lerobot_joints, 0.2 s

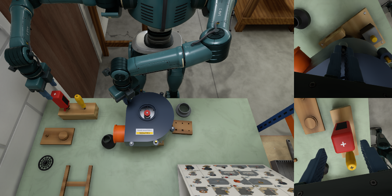R joints 93 93 -101 107 -92 83 -78, 345 -485 1018, 0 0 -100, -100 -3 0, 60. L joints 92 -13 -103 74 -85 77 -53, 386 -151 1001, 0 0 -100, -64 77 0, 8. Torso joints 494. Base. Camera 736 -60 1635, -50 -1 -87, 0 100 -1
{"right_j1.pos": 92.9, "right_j2.pos": 93.3, "right_j3.pos": -100.8, "right_j4.pos": 107.3, "right_j5.pos": -92.4, "right_j6.pos": 82.5, "right_j7.pos": -77.6, "right_grip.pos": 55, "left_j1.pos": 91.8, "left_j2.pos": -13.1, "left_j3.pos": -103.4, "left_j4.pos": 74.3, "left_j5.pos": -84.7, "left_j6.pos": 77.3, "left_j7.pos": -53.4, "left_grip.pos": 7, "t1.pos": 494.2, "forward.pos": 0.0, "left.pos": 0.0, "turn_left.pos": 0.0}

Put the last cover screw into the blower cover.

{"right_j1.pos": 92.1, "right_j2.pos": 93.0, "right_j3.pos": -101.3, "right_j4.pos": 107.2, "right_j5.pos": -92.7, "right_j6.pos": 81.2, "right_j7.pos": -77.4, "right_grip.pos": 55, "left_j1.pos": 91.8, "left_j2.pos": -12.9, "left_j3.pos": -103.4, "left_j4.pos": 74.4, "left_j5.pos": -84.7, "left_j6.pos": 77.2, "left_j7.pos": -53.4, "left_grip.pos": 21, "t1.pos": 494.2, "forward.pos": 0.1, "left.pos": 0.0, "turn_left.pos": 0.0}
